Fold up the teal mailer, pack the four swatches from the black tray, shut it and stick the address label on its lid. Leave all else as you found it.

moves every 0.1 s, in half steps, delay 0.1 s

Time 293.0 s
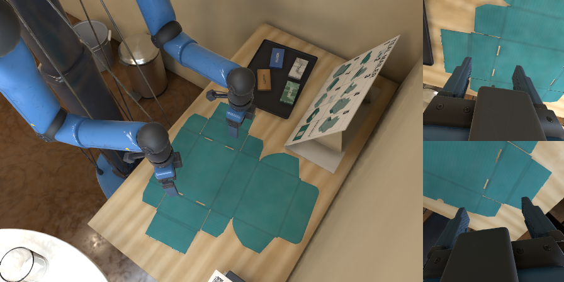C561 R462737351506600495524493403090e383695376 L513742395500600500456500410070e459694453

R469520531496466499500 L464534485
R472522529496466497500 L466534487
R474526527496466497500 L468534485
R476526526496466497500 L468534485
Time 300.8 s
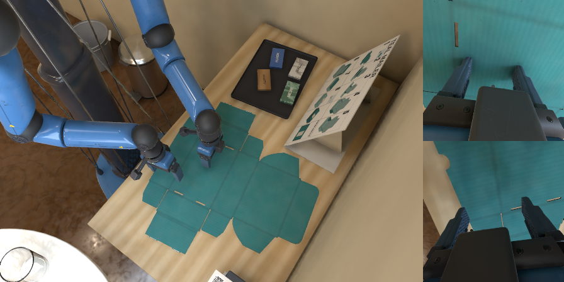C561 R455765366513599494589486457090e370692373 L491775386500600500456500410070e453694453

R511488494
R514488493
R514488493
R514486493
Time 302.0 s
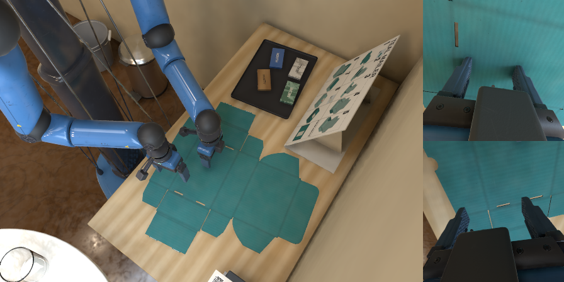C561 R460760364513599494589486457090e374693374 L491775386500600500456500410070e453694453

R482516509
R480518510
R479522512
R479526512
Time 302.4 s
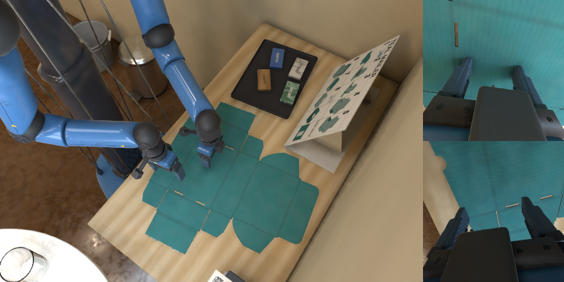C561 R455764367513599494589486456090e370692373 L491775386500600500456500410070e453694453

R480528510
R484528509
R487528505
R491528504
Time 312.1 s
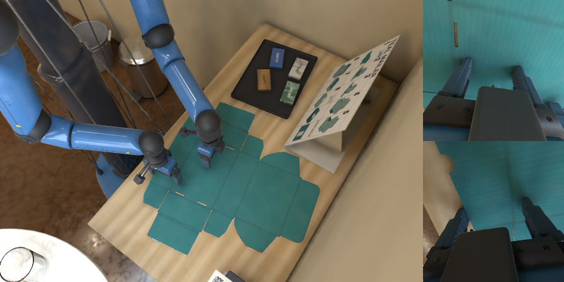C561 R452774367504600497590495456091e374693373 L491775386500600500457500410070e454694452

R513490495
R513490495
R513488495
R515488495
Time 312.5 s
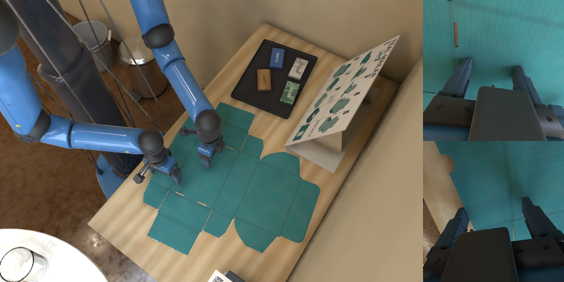C561 R452772367504600497590495456091e374693373 L491775386500600500457500410070e454694452

R515488497
R515486495
R515486495
R507494497
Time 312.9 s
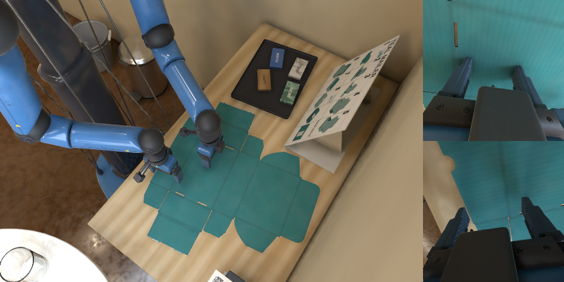C561 R454769367505600497590494456090e374693373 L491775386500600500457500410070e454694452

hold
hold
hold
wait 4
R503504496
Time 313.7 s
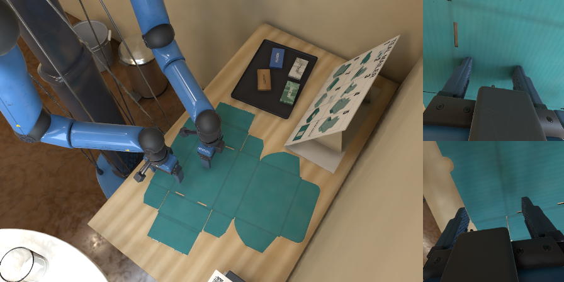C561 R454768367505600497589494456090e374693373 L491775386500600500457500410070e454694452

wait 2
R504500499
hold
R503504505
R502508513500498500500
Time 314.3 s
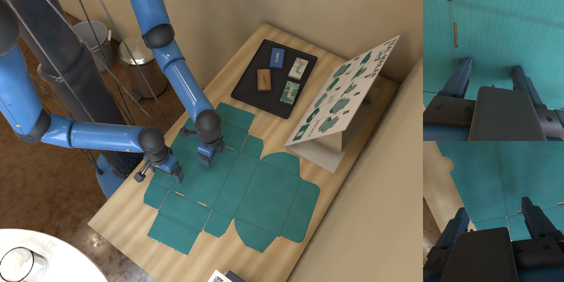C561 R454769367505600497589494456090e374693373 L491775386500600500457500410070e454694452

R499512514
R499516514500498500500
R500518510502498500500
R501518506502498500500
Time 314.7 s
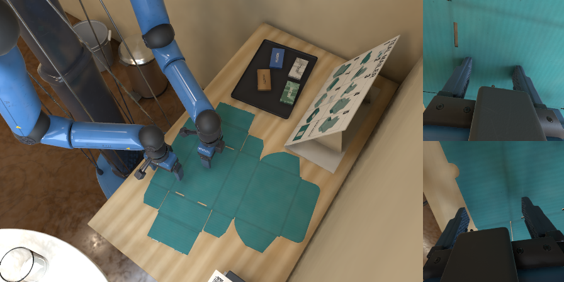C561 R454771370505600497590494457090e374693372 L491775386500600500457500410070e454694452

R504518503
R502516500
R505512497
R507508495
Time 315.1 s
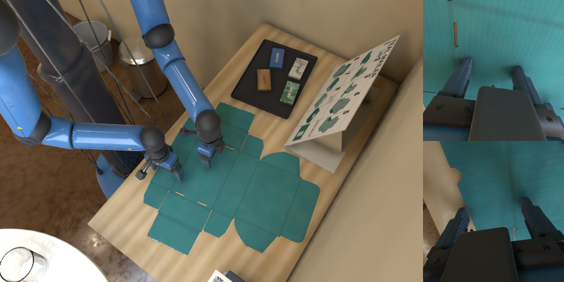C561 R453775371505600497590494458090e374693371 L491775386500600500457500410070e454694452

R507506495
R507508495
R509508494
R511510494
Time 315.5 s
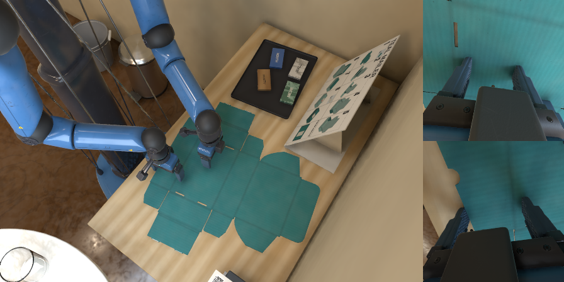C561 R454775371504600498590495457091e376694372 L491775386501600500457500410070e454694452

R514508493
R514508491
R514504491
R514498491
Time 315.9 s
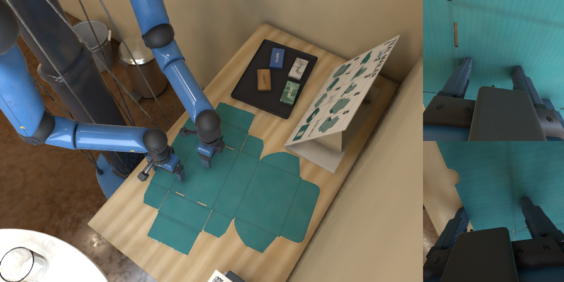C561 R454775371503600499590497457091e377694372 L491775386501600500457500410070e454694452

R514494491
R514492493
hold
hold
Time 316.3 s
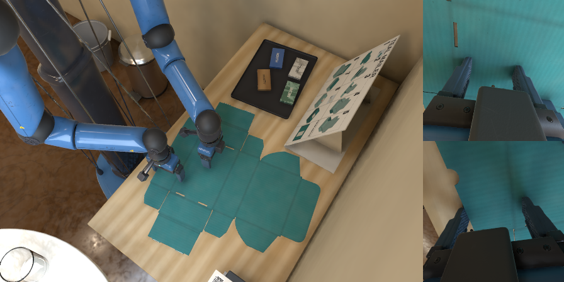C561 R454774371504600498590496458091e376694372 L492775386500600500457500410070e454694452

hold
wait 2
R513496495
R515492495
hold
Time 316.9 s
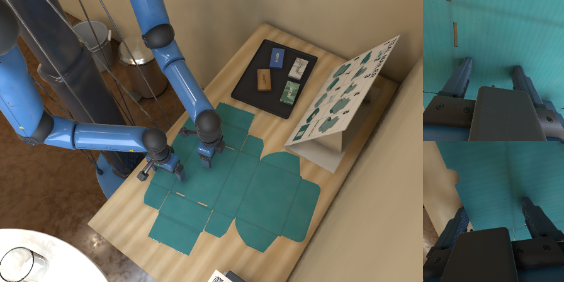C561 R454774370504600498591496458091e376694372 L492775386501600500457500410070e454694452

hold
hold
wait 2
R513494495
R513490495
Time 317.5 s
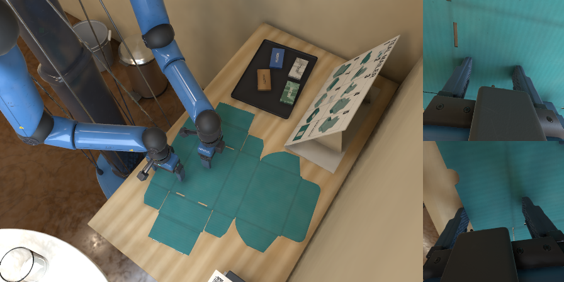C561 R454774370504600498591496458091e376694372 L492775386501600500457500410070e454694452

hold
R513496497
hold
hold
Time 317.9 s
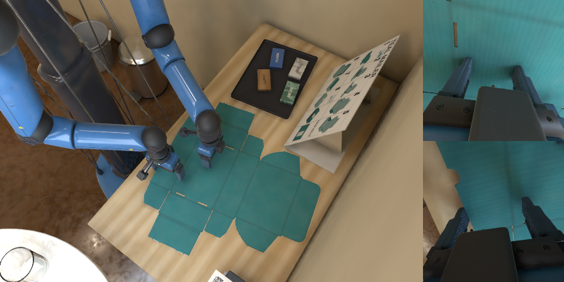C561 R454773370504600498591495458091e376694372 L492775386501600500457500410070e454694452

hold
R515496495
R515492495
R515490495
R515492495
hold
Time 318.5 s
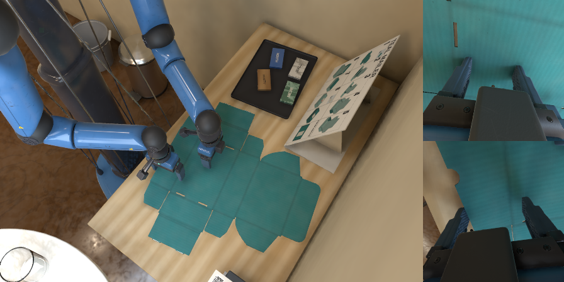C561 R455771370504600498591496458091e376694372 L492775385501600500457500410070e454694452

hold
hold
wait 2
R515492495
R517488495
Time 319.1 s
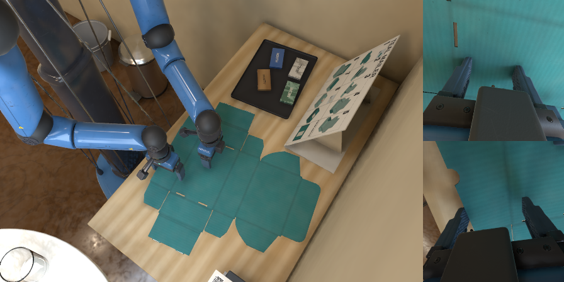C561 R455771370504600498591496458091e376694372 L492775385501600500457500410070e454694452

R518488493
R518490493
L496528507502504502500
R509498496
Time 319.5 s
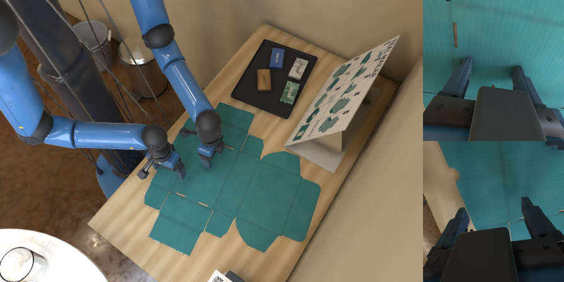C561 R457769370505600498590494458090e376694372 L492775385500600500457500410070e454694452

hold
hold
hold
hold
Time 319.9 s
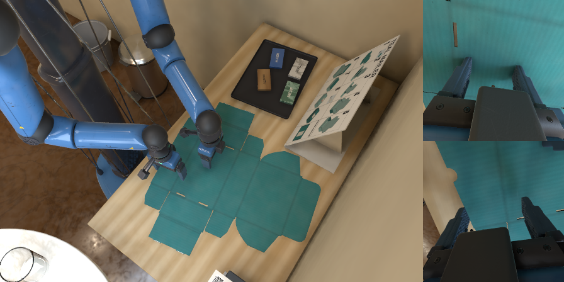C561 R457769370505600498590494458090e376694372 L492775385500600500457500410070e454694452

R498504500
R494510501
R491514502500498500500
R491514502
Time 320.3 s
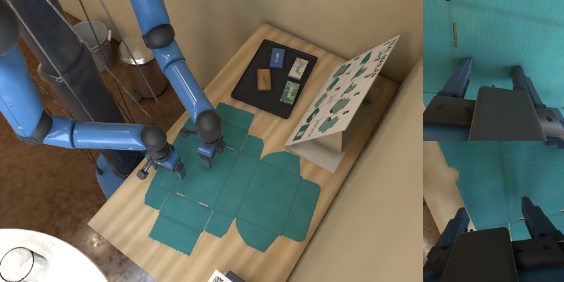C561 R455770370506600497591494458090e375693372 L492775385500600500457500410070e454694452

R493516503
R498518502
R500516498500498500500
R502514498
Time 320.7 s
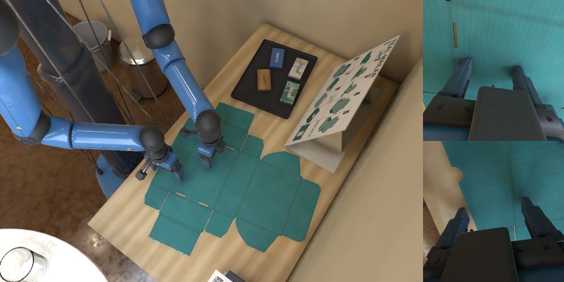C561 R453774370506600497591494459090e374693372 L492775385500600500457500410070e454694452

R504510499
R507506497
R507506495
R509506496
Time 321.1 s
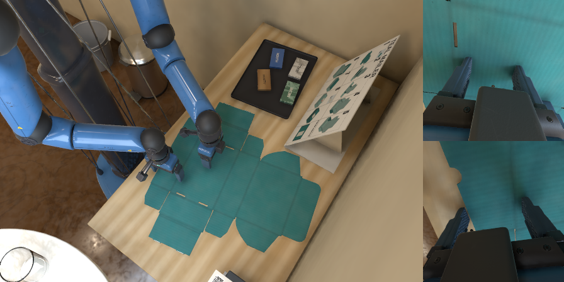C561 R454775370505600498591494459091e375693372 L492775385500600500457500410070e454694452

R511508494
R513508495 L496530507
R514508493
R516506491
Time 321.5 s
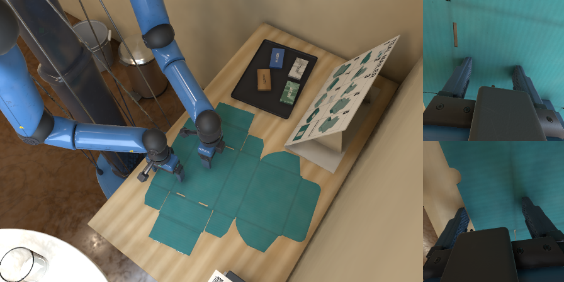C561 R454775370503600499591496459091e376694372 L492775385501600500457500410070e454694452

R516504491
R514500493
R512494492499504496500
R512490492499506496500
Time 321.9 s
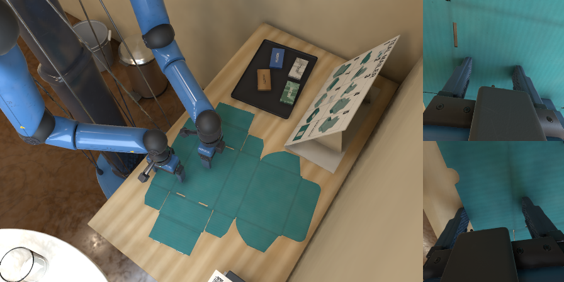C561 R454775370504600499590496457091e376694372 L492775385500600500457500410070e454694452

R512488492497506495500
R512490492499506496500
R512494492506504493500
R513498495510502490500
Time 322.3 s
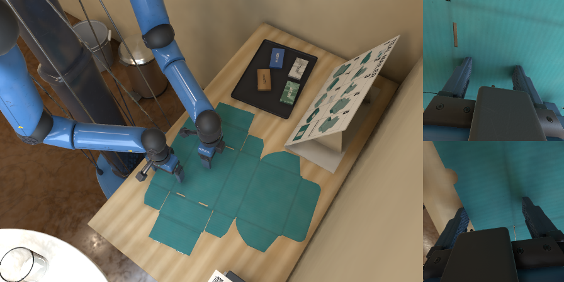C561 R454773370505600500589495454091e375693373 L492775385500600500457500410070e454694452

R513498495513500488500
R513498495515500489500
R513500497517500489500
R513498497515498489500
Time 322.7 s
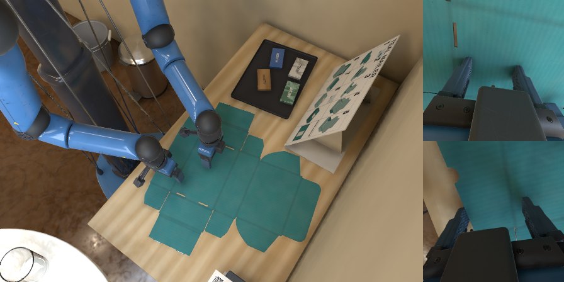C561 R454773370512599512589495454091e373693376 L492775385500600500457500410070e454694452

R513498497506494489500
R513498497500492492500
R515498499499492494500
R515498499497490493500
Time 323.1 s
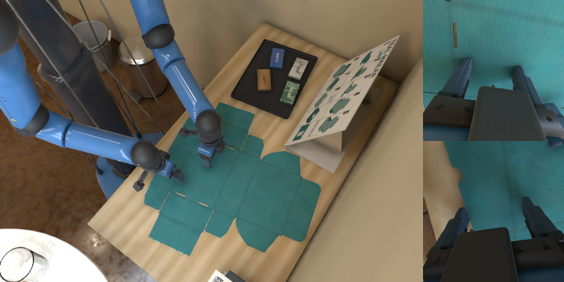C561 R454773370515598516591492459091e372692378 L492775385500600500457500410070e454694452

R515498497
hold
hold
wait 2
R505498497499502496500 L496526507
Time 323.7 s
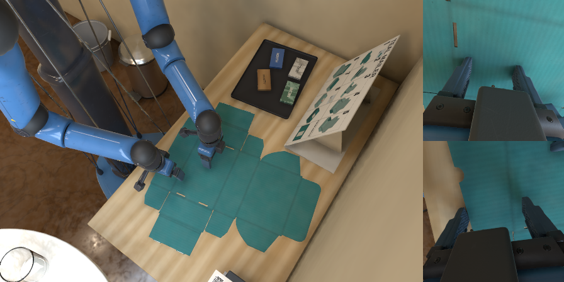C561 R455773370516598516592491461091e371692377 L492775385500600500457500410070e454694452

R494498501499506496500 L496524507
R485496505497504495500 L496522507
R478494510495502495500 L496518507
R478494510495500495500
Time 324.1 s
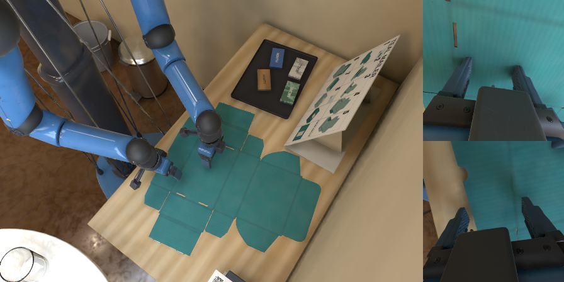C561 R451772372520597513590487459090e365690377 L492775385500600500457500410070e454694452

R478494508496500497500 L494518507
R478496510498500498500 L490518510
R475498513498500498500 L483518513
R472498515497500495500 L474518517
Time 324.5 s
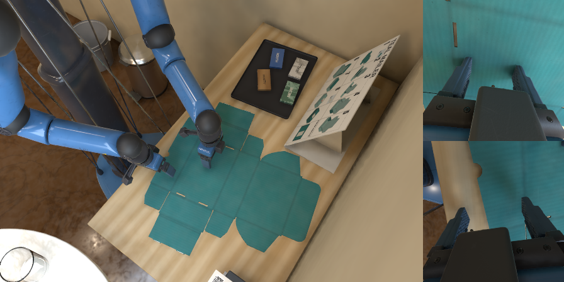C561 R446771374522597511590484459090e358687376 L491775386501600500456500410070e453694453

R469498514497500495500 L467518520
R467498514497500495500 L463518521
R469496514497500495500 L461518521
R473498513497500495500 L460518525
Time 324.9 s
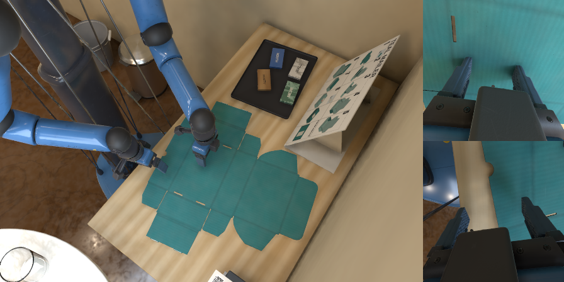C561 R438770377526596508589479460090e350683371 L484775388501600500456500410070e450695457

R475498511499500496500 L463518523
R475498511499500496500 L463516523
R477500512497500495500 L463516523
R482502511497500495500 L463516521
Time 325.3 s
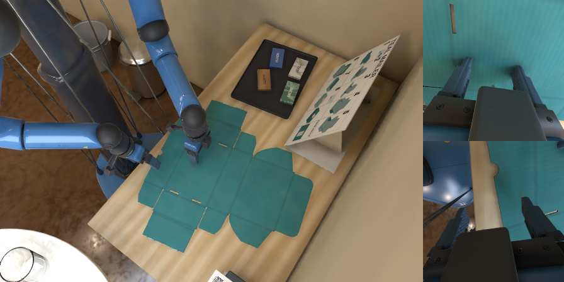C561 R434770380529596506588476460090e346680361 L479775391501600500456500410070e447696462

R484504507499500496500 L465516521
R487510503498500498500 L467516522
R491512504498500498500 L469516520
R495508503 L474516517
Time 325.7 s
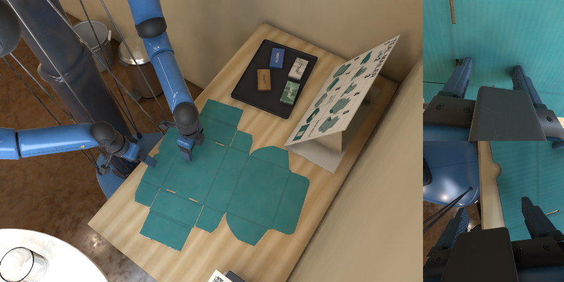C561 R431772381531595505588473460090e347678351 L473775394501600500456500410070e446696466

R498504502 L478516516
L483516515
hold
hold
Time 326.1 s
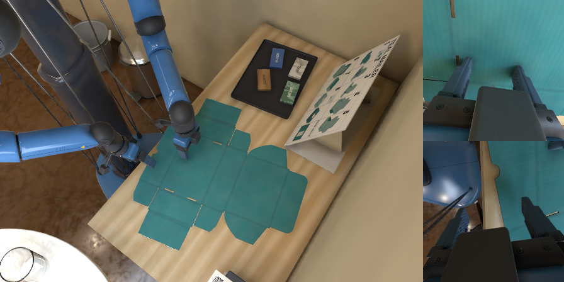C561 R431772381531595505588473460090e347678351 L471775394500600500456500410070e445696468

L494516509
hold
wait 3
R500498502
R498498502
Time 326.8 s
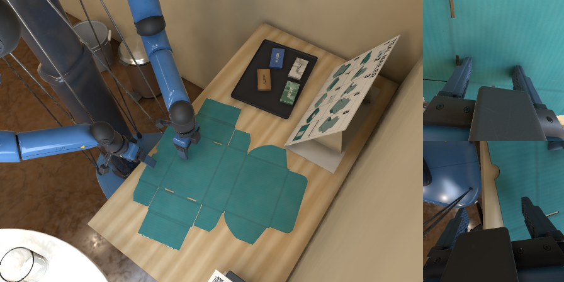C561 R431772381531595505588473460090e348678350 L471775394500600500456500410070e445696467

hold
hold
hold
L494508509
L498502508502498502500
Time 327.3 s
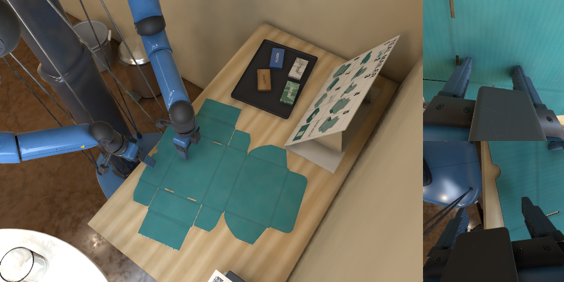C561 R430772381531595505588473460090e348678350 L471775395500600500456500410070e445696468

L511502498
L528502483500496500500
L547502471500494500500
L558502465500494500500
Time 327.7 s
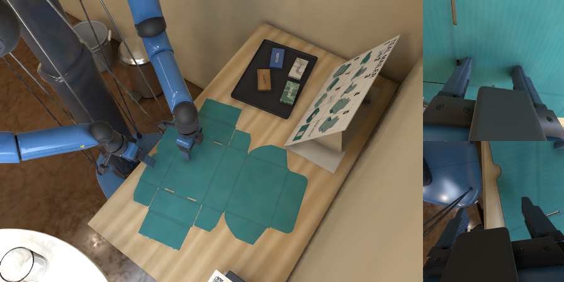C561 R430771381532595505588473460090e348678350 L476775392500600500458500409070e447696463

L558502467
L550504473500496500500
L538514481
L527520487500500500500
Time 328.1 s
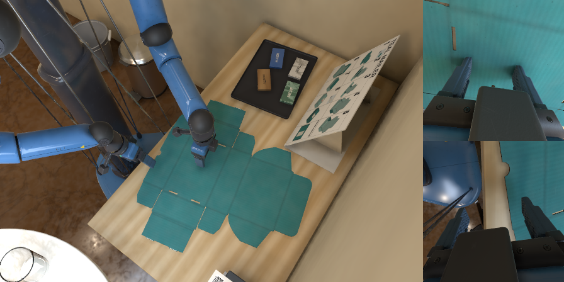C561 R430772381532595505588473460090e348678349 L487775386499600500461500408070e452695454

L515522495
hold
hold
hold
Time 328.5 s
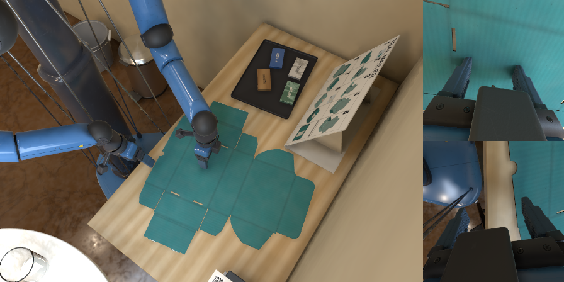C561 R430772382532595505588473460090e348678350 L488775385499600500461500408070e453694452

L506526501
hold
L506528501
hold
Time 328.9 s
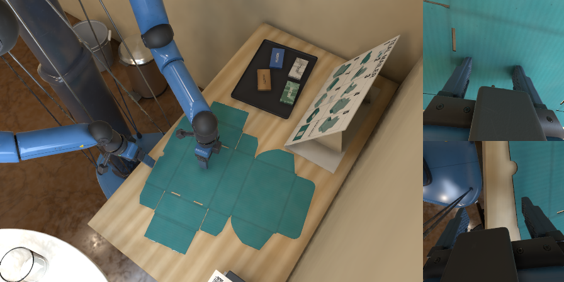C561 R430772382532595505588473460090e348678350 L488775385499600500461500408070e453694452

hold
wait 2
L504526501
L502526502
L495526505
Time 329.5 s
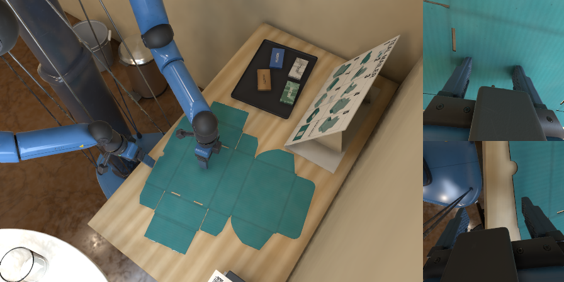C561 R430772382532595505588473460090e348678350 L488775385499600500461500408070e453694452

L488528508
L482528511
L474528515
L466528518
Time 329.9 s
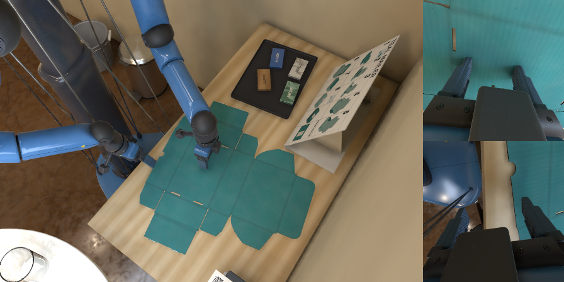C561 R431772381531595505588473460090e348678349 L488775385501600500461500408070e452695454

L461530521
L463530523
L460532525
L503500496500500500500
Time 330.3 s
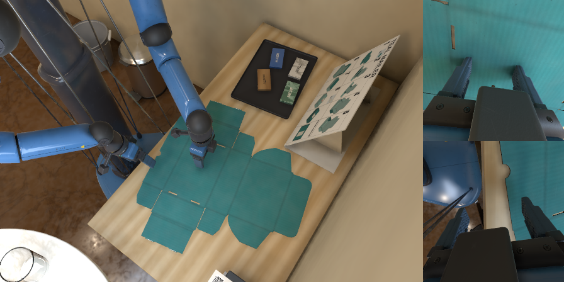C561 R430772381532595505588473460090e348678350 L485775386500600500460500408070e451695455

hold
L503500496
hold
hold
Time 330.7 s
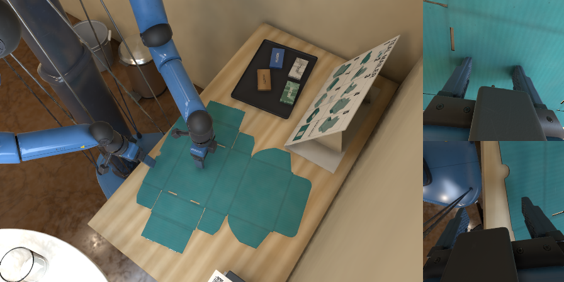C561 R430772381531595505588473460090e347678350 L485775386500600500460500408070e451695455

L500504502
L500508500
L500510500
L500512500
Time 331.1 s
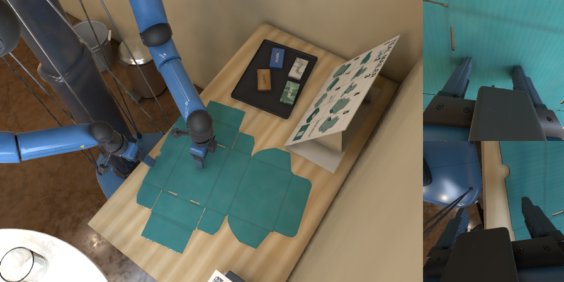C561 R430772381532595505588473460090e348678350 L485775386500600500460500408070e451695455

L496514501
L489514504
L482514509
L475514511
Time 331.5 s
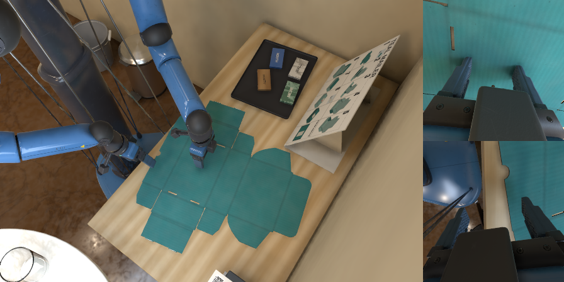C561 R430772381531595505588473460090e348678350 L484775386501600500460500408070e451695456

L471514514
L470514516
L470514518
L468514518
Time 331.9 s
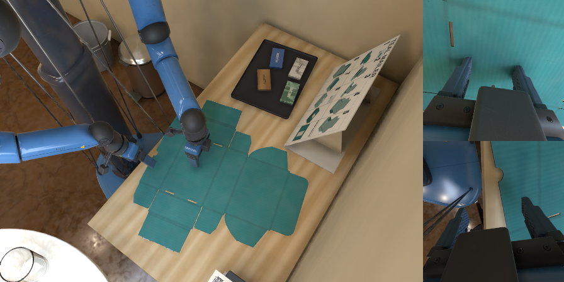C561 R430772381531595505588473460090e348678350 L479775388501600500461500408070e449696459

L468516518
L465516520
L463514521
L461514523
